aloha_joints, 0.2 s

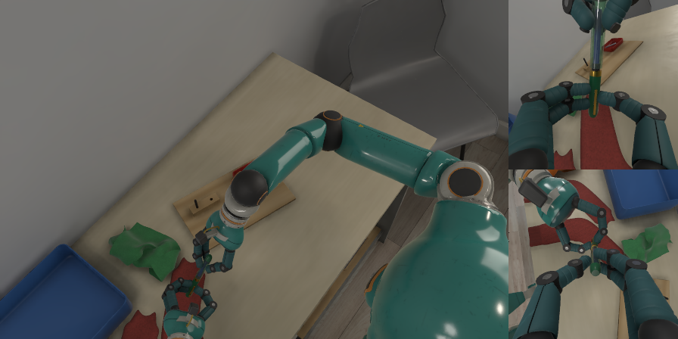R joints 103 33 -51 99 -105 80 -78, 513 115 966, 23 49 -84, 94 -34 5, 3, tips 0 -11 145, 12 9 146, -12 9 145. L joints 39 41 5 110 -91 64 -156, 540 153 891, 41 -85 -34, -88 -27 -40, 7, tips 0 14 129, 12 -11 130, -12 -11 130. Torso joints 391. Base. Camera 182 417 2010, 29 -46 -84, -88 -48 -4
[0.675, 0.720, 0.080, 1.923, -1.580, 1.120, -2.719, 0.06, 0.000, 0.014, 0.129, 0.012, -0.011, 0.130, -0.012, -0.011, 0.130, 1.806, 0.584, -0.885, 1.722, -1.840, 1.404, -1.353, 0.02, 0.000, -0.011, 0.145, 0.012, 0.009, 0.146, -0.012, 0.009, 0.145, 0.391, 0.000, 0.000, 0.000]

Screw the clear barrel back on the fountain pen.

[0.675, 0.720, 0.080, 1.923, -1.580, 1.119, -2.718, 0.00, 0.000, 0.001, 0.121, 0.012, -0.001, 0.124, -0.012, -0.001, 0.125, 1.779, 0.558, -0.845, 1.715, -1.870, 1.433, -0.880, 0.00, 0.000, -0.007, 0.143, 0.012, 0.004, 0.144, -0.012, 0.007, 0.145, 0.391, 0.000, 0.000, 0.000]
